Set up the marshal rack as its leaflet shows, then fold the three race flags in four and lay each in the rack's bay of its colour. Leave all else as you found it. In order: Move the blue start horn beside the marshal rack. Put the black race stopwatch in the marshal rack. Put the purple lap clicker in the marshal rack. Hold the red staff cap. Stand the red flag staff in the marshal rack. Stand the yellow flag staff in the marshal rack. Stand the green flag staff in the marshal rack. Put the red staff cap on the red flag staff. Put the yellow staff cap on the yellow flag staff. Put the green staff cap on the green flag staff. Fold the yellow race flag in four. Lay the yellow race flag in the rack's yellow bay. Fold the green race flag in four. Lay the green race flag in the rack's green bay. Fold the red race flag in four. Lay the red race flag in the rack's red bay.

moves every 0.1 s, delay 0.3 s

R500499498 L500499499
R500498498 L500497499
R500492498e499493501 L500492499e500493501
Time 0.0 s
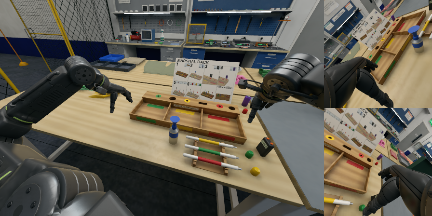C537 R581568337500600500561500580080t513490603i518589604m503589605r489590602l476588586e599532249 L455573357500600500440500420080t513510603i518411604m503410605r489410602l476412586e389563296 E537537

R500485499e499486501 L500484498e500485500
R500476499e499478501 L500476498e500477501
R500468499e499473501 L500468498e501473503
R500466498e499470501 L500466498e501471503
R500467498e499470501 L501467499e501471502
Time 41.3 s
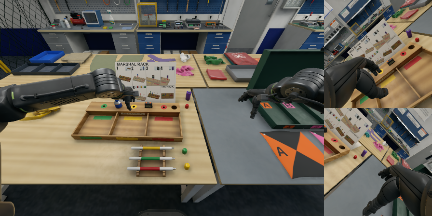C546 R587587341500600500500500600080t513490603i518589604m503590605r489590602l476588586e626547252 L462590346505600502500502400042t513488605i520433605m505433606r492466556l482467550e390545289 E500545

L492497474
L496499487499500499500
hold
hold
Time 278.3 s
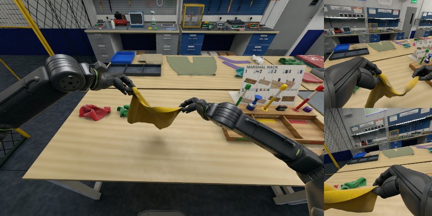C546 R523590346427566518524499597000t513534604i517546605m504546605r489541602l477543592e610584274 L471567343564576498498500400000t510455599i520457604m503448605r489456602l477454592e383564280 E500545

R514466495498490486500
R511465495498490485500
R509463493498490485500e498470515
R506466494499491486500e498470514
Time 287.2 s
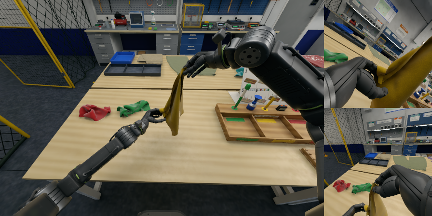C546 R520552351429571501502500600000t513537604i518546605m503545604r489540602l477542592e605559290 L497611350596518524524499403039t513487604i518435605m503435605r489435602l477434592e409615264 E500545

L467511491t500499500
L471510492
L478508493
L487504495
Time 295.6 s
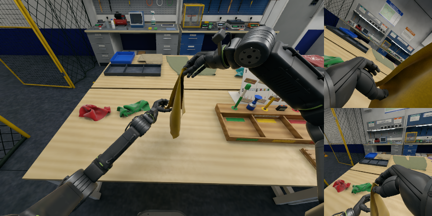C546 R520552351429571501502500600000t513537604i518546605m503545604r489540602l477542592e605559290 L508608366591521535536500407047t512491604i518431605m503431605r489430602l477428592e428618274 E500545

hold
L499499499
hold
hold
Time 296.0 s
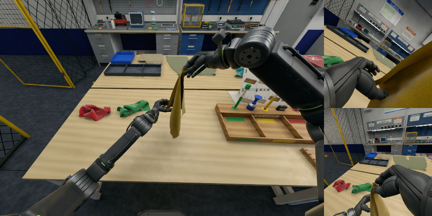C546 R520552351429571501502500600000t513537604i518546605m503545604r489540602l477542592e605559290 L508608366591521535536500407047t512491604i518431605m503431605r489430602l477428592e428618274 E500545

hold
hold
L499499499
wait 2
L499499499t500498500i500501500r500504500l500504500
Lt500493500i500503500m500501500
Lt500497500i500502500m500502500r500502500l500501500
L499499499t500497500m500501500r500501500l500501500
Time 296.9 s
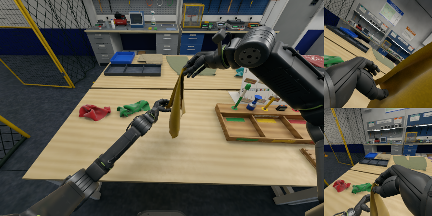C546 R520552351429571501502500600000t513537604i518546605m503545604r489540602l477542592e605559290 L508608366591521535536500407047t512491604i518431605m503431605r489431602l477429592e428618274 E500545

Lt501494500i500504500m500502500
Lt500499500i500501500m500500501
Lt500495500i500503500m500502500r500504500l500505500
Lt499500500i500502500r500502500l500502500
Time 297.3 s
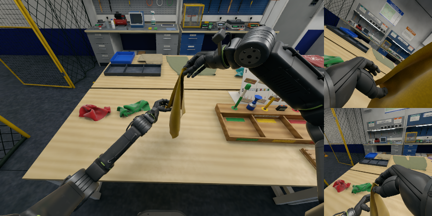C546 R520552351429571501502500600000t513537604i518546605m503545604r489540602l477542592e605559290 L508608366591521535536500407040t513486604i518433605m503432605r489434602l477432592e428618274 E500545

Lt500499500i500504500m500505500r500504500l500503500
Lt500499500i500502500m500501500r500502500
Lt501493499i500503500m500502500
Lt500501500i500501500
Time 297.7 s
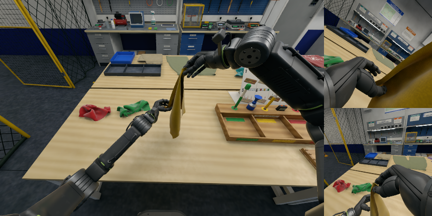C546 R520552351429571501502500600000t513537604i518546605m503545604r489540602l477542592e605559290 L508608366591521535536500407034t512483604i518437605m503435605r489436602l477435592e428618274 E500545

Lt500497500i500503500m500502500r500504500l500504500
Lt500501501r500503500l500502500
Lt500499500i500503500m500505500r500503500l500503500
Lt500499500i500501500m500501500
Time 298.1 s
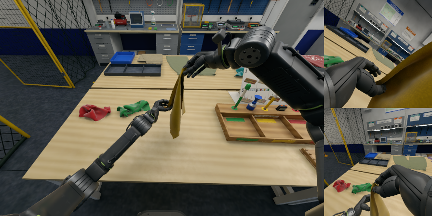C546 R520552351429571501502500600000t513537604i518546605m503545604r489540602l477542592e605559290 L508608366591521535536500407030t513481604i518439605m503437605r489439602l476437592e428618274 E500545

Lt500494499i500504500m500502500
Lt500501500i500501500
Lt500496500i500503500m500502500r500503500l500504500
Lt500500501l501502500
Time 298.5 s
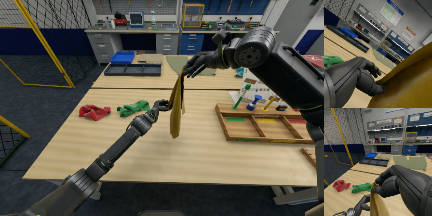C546 R520552351429571501502500600000t513537604i518546605m503545604r489540602l477542592e605559290 L508608366591521535536500407025t513479604i518442605m503439605r489441602l476439592e428618274 E500545

Lt500498500m500505500r500503500l501503500
Lt500498500i500502500m500501500r500505500l500505500
Lt500493498i500504499m500502499r500501500l500501500
Lt499500500i500501500m501500500
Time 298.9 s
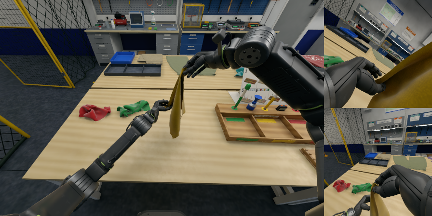C546 R520552351429571501502500600000t513537604i518546605m503545604r489540602l477542592e605559290 L508608366591521535536500407021t513477605i518445605m503442605r489444602l477442592e428618274 E500545

Lt500497499i500502499m500502500r500501500l500501500
Lt500502501i500501501m500501501
Lt500499500i500501500m500504500
Lm500501500l500501500
Lt501494499i500503499m500502500
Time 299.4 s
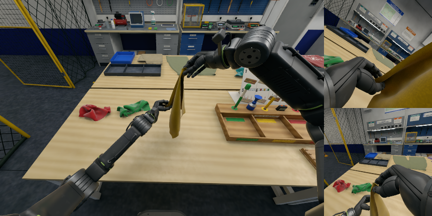C546 R520552351429571501502500600000t513537604i518546605m503545604r489540602l477542592e605559290 L508608366591521535536500407015t513474604i518448605m503444605r489447602l477445592e428618274 E500545

Lt500501500i500501500
Lt500497499i500502499r500505500l500505500
Lt499501501i500500501m500502500r500503500l500503500
Lt500498501i500503501m500505500r500504500l500504500
Lm500505500
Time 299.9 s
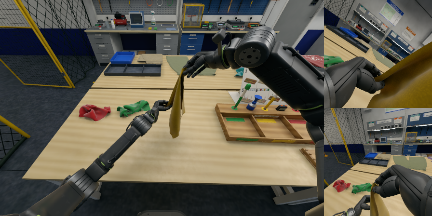C546 R520552351429571501502500600000t513537604i518546605m503545604r489540602l477542592e605559290 L508608366591521535536500407011t513472604i518450605m504447605r489448602l476447592e428618274 E500545

Lt500496500i500506500m500505500r500506500l500506500
Lt500495500i500507500m500505500l501506500
Lt500495500i500507499m500505500r500506500l501506500
Lt500495500i500506499m500505500r500506500l501506500
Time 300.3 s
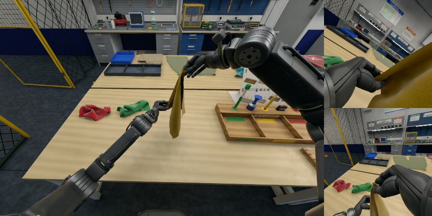C546 R520552351429571501502500600000t513537604i518546605m503545604r489540602l477542592e605559290 L508608366591521535536500407005t513470605i518453606m504452605r489453602l476451592e428618274 E500545

Lt500494500i500506498m500506500
Lt500493499m500506499
Li499502499m500502499
Lt501490497i499505498m500503498
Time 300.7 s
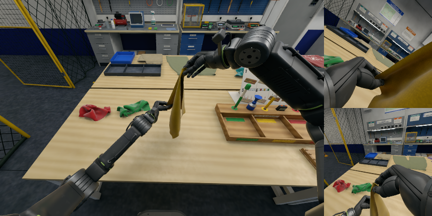C546 R520552351429571501502500600000t513537604i518546605m503545604r489540602l477542592e605559290 L508608366591521535536500407000t512467605i518457606m503457606r489460603l477459592e428618274 E500545

Lt501486495i499507497m500504497
Lt502484494i499509496
hold
hold
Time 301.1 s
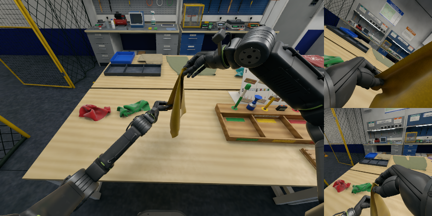C546 R520552351429571501502500600000t513537604i518546605m503545604r489540602l477542592e605559290 L508608366591521535536500407000t512466606i518457606m503458606r489461603l477460592e428618274 E500545

hold
hold
hold
hold
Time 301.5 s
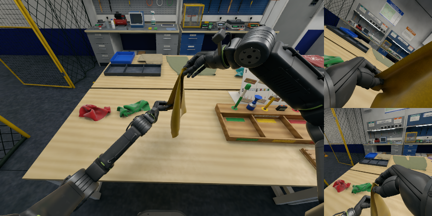C546 R520552351429571501502500600000t513537604i518546605m503545604r489540602l477542592e605559290 L508608366591521535536500407000t513465605i519457605m502458606r489461603l477460592e428618274 E500545

hold
R503505503500500499500 L494498499500501502500
R508512508499500497500 L488497499499503505500
R513520513499500495500 L479494500498505509500
R514525517499500494500 L473492500496506512500e456468521
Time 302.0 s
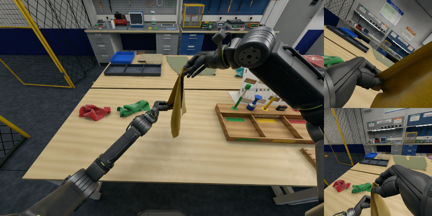C546 R520553352429571501502500600000t513537604i518546605m503545604r489540602l477542592e605559290 L508608366591521535536500407000t513465605i519457605m502458606r489461603l477460592e428617274 E500545

R513530517500500493500 L469490499496507514500e452461522
R512532515500500493500 L469488498496508514500
R511535514500500493500 L469487498496508514500
R510537513500501494500 L470486499495508515500
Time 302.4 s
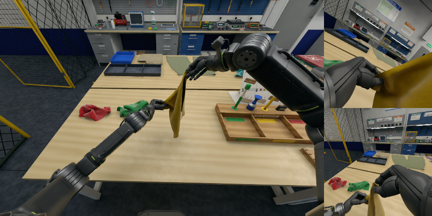C546 R524560357433575501502501600000t513537604i518546605m503545604r489540602l477542592e606561289 L501606366590533529531501405000t513464605i519457605m502458605r489461603l477460592e416610279 E500545

R507539513500501494500 L470485500496508515500
R505539511500501495500e498509500 L472484500496508515500
R503534509500500495500e497508501 L474482500497508515500
R502526506 L475481499498508515500
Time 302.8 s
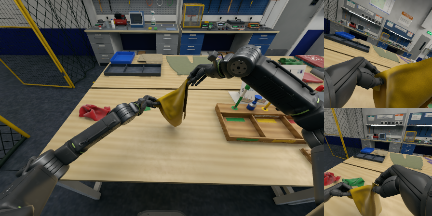C546 R528572361439579501502501600000t513537604i518546605m503545604r489540602l477542592e606565289 L492603366586548520522500403000t513464605i519457606m502458605r489461603l477460592e404596284 E500545

R501516503 L477479499498508515500
R500508500501500499500 L477478499498508515500
L479475500498508515500
R500500499 L481472500499508515500
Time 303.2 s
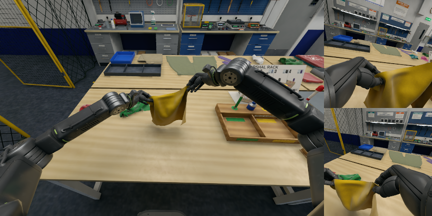C546 R529581364442581500502501600000t513537604i518546605m503545604r489540602l477542592e605567288 L483598366578561512514501401000t513464605i519457606m502458605r489461603l477460592e397584287 E500545

L483470499499508515500
L485470498499508515500
L487474498499507513500e499474508
L490478498499506510500
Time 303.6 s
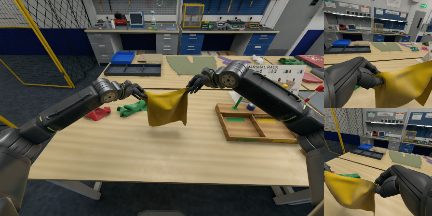C546 R529582364442582501502500600000t513537604i518546605m503545604r489540602l477542592e605568288 L477590366568573504505501400000t513464605i519457606m502458605r489461603l477460592e394575289 E500545

L494486498
hold
hold
hold
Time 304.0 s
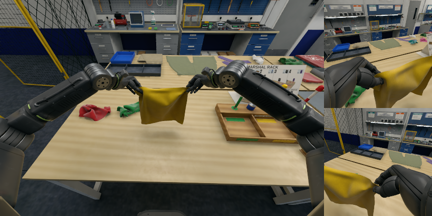C546 R529582364442582501502500600000t513537604i518546605m503545604r489540602l477542592e605568288 L473583366558581499499500400000t513464605i519457606m502458605r489461603l477460592e393567291 E500545

hold
L500499499
hold
hold
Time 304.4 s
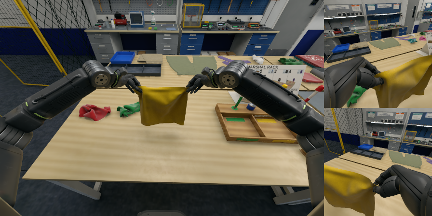C546 R529582364442582501502500600000t513537604i518546605m503545604r489540602l477542592e605568288 L473583365558582499498500400000t513464605i519457606m502458605r489461603l477460592e394567291 E500545

hold
hold
hold
hold
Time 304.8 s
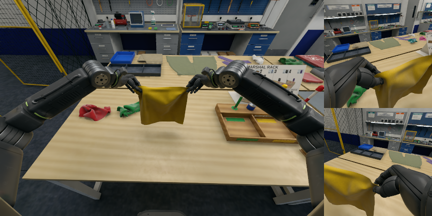C546 R529582364442582501502500600000t513537604i518546605m503545604r489540602l477542592e605568288 L473583366558582499498500400000t513464605i519457606m502458605r489461603l477460592e394567291 E500545

hold
L500500499
hold
hold
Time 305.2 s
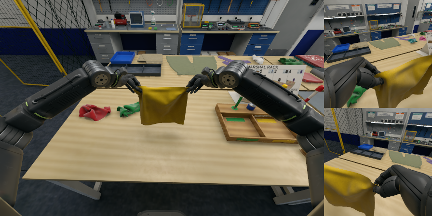C546 R529582364442582501502500600000t513537604i518546605m503545604r489540602l477542592e605568288 L473583366558582499498500400000t513464605i519457606m502458605r489461603l477460592e394567291 E500545

hold
hold
hold
hold
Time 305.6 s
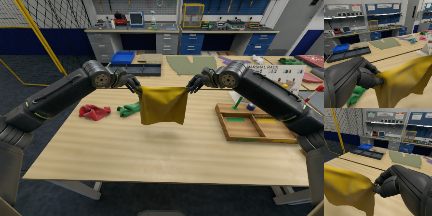C546 R529582364442582501502500600000t513537604i518546605m503545604r489540602l477542592e605568288 L473583366558582499498500400000t513464605i519457606m502458605r489461603l477460592e394567291 E500545

hold
hold
hold
hold
R501504509 L501504508500500501500
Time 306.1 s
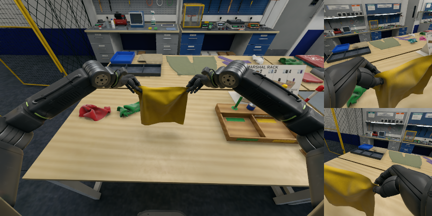C546 R529582364442582501502500600000t513537604i518546605m503545604r489540602l477542592e605568288 L473583366558582499498500400000t513464605i519457606m502458605r489461603l477460592e394567291 E500545

R501509520 L501510518
R503517529 L501516528
R503523533 L500521533
R503526528500500499500 L500523530
R501526521 L499524523
R500526512 L499525513
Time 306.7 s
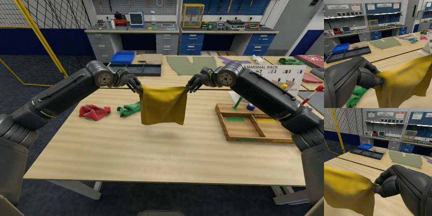C546 R529585371442582500502501600000t513537604i518546605m503545604r489540602l477542592e602570291 L473586372557582498498499400000t513464605i519457606m502458605r489461603l477460592e398569294 E500545

R500526504 L499525504
R499526492 L499526490
R498525481 L499524478
R498522471 L499522468
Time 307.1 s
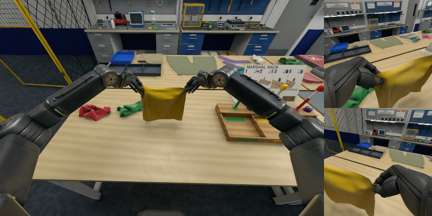C546 R530594377443582500501501600000t513537604i518546605m503545604r489540602l477542592e598573293 L473594379557582498498499400000t513464605i519457606m502458605r489461603l477460592e401572296 E500545

R498517466 L499517464
R498513464e517504481 L499513462e482504482
R499511463 L499510462
R498510463 L499509462
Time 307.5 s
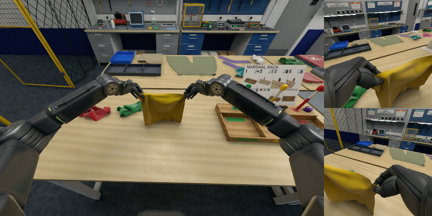C546 R529602372443582501502500600000t513537604i518546605m503545604r489540602l477542592e602577288 L473602373557582499498500400000t513464605i519457606m502458605r489461603l477460592e397576291 E500545

R498509463 L499509462
R498509462 L499510463
R499510462 L499511464
R500512463 L499513465
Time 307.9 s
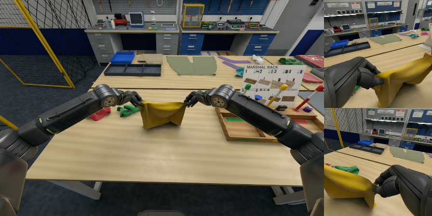C546 R529606361443582501502500600000t513537604i518546605m503545604r489540602l477542592e607578282 L472605361557582499498500400000t513464605i519457606m502458605r489461603l477460592e391577285 E500545

R500514464 L500515465
R500516466 L500516467
R500518467 L499517468
R500520468 L500518468
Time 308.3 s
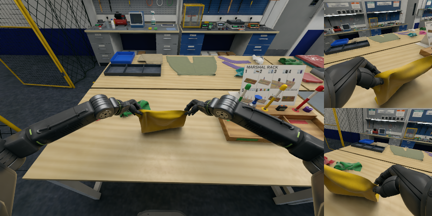C546 R529610348443582501502500600000t513537604i518546605m503545604r489540602l477542592e612579276 L472610349557582499498500400000t513464605i519457606m502458605r489461603l477460592e386579278 E500545

R500521468 L500520467
R500522469 L501521468
R500522470 L500523470e494505485
R500523472e505504485 L499524471
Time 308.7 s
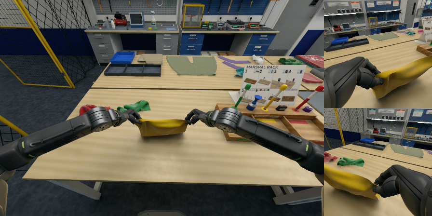C546 R529615339443582501502500600000t513537604i518546605m503545604r489540602l477542592e615580269 L472615340557582499498500400000t513464605i519457606m502458605r489461603l477460592e383581272 E500545

R500525473e504504486 L498525472
R499526474 L498526473
R500528474 L499527474
R500529474 L499528475
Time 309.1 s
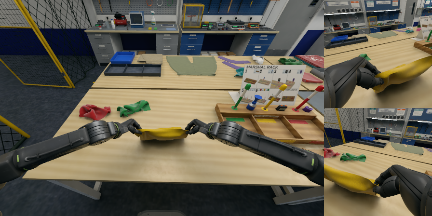C546 R529622330443582501502500600000t513537604i518546605m503545604r489540602l477542592e616582264 L472622331557582499498500400000t513464605i519457606m502458605r489461603l477460592e381582267 E500545

R500529474 L498528477
R500525478 L498524480
R500520483 L499519485
R500512490 L500512490
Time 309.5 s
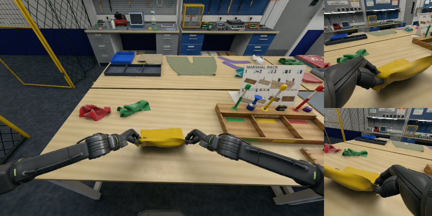C546 R529632323443582501502500600000t513537604i518546605m503545604r489540602l477542592e617585259 L471631323557582499498500400000t513464605i519457606m502458605r489461603l477460592e380585262 E500545

R500506494
hold
hold
hold
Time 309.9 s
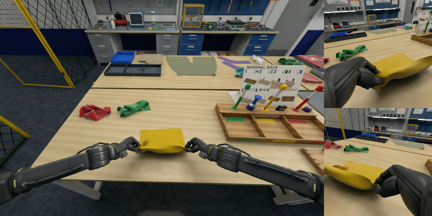C545 R529638318443582501502500600000t513537604i518546605m503545604r489540602l477542592e617587257 L471637319557582499498500400000t513464605i519457606m502458605r489461603l477460592e380587259 E500545

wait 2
R500502497500500499500 L500502496500500501500
R500505493501500498500 L500505492500500503500
R499510488501500496500 L500510487500500505500
R499515484501500495500 L500513483500500506500
R500518483500500494500 L499516482500500507500
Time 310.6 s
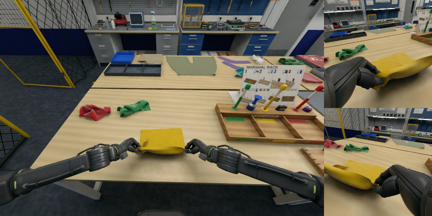C546 R529638317443582500502501600000t513537604i518546605m503545604r489540602l477542592e617587256 L471638318557582499498500400000t513464605i519457606m502458605r489461603l477460592e381588259 E500545

R500519484500500493500 L499518483500500508500
R500520485500500492500 L498519485500500509500
R499520486500500491500 L499519486500500510500
R499518489500500492500 L498519487500500510500
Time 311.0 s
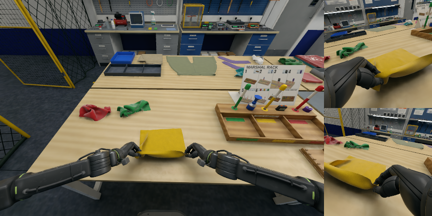C545 R529643313448585501502500600000t513537604i518546605m503545604r489540602l477542592e616590254 L471642314551586499498499400000t513464605i519457606m502458605r489461603l477460592e381590257 E500545

R499514491500500494500 L499518487500500511500
L499516489500500510500
R500504497500500498500 L499512492500500508500e506507503
R500501498 L499508495e503504503
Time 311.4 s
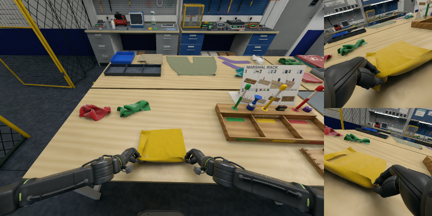C545 R529650309456590501502500600000t513537604i518546605m503545604r489540602l477542592e614593253 L470649309542591499498499400000t513464605i519457606m502458605r489461603l477460592e383593256 E500545

Le501501503
hold
hold
hold
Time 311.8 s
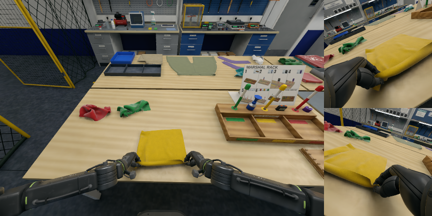C545 R529651308458591501502500600000t513537604i518546605m503545604r489540602l477542592e614594253 L469653307534594499498499400000t513464605i519457606m502458605r489461603l477460592e384595257 E500545

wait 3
Lt501487495i498509497
L500500500501500500500t501495497i499502499m501498499r499494501l499496500
Lt500509499i499491500m501489500r499485501l498486501
Lt500517499i500484500m500485500r500481501l498480500
L500499500t501518500i500482499m501488500r501484499l500483500
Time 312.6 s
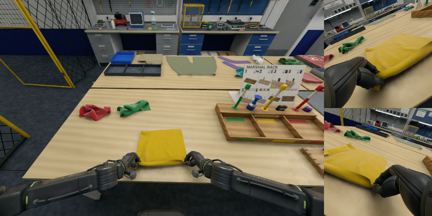C545 R529651308458591501502500600000t513537604i518546605m503545604r489540602l477542592e614594253 L470653307534594498498499400000t513464605i518457606m502458605r489461603l477460592e384595257 E500545

L499499500t500512500i500488499m500490500l501492499
L498498500r501495499l502495499
L498498500
L497496500
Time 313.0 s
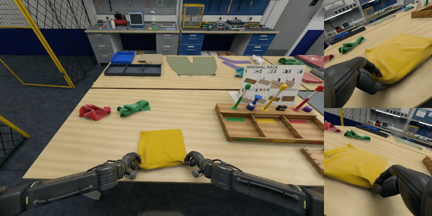C545 R529651308458591501502500600000t513537604i518546605m503545604r489540602l477542592e614594253 L470653307534594499498500400024t513480604i518442605m503444605r489442603l476441592e384595257 E500545

L496492500l500499500
L494483499
L492473499t500502500i500498500m500498500r500498500l500498500
L490466500500500501500l500498500
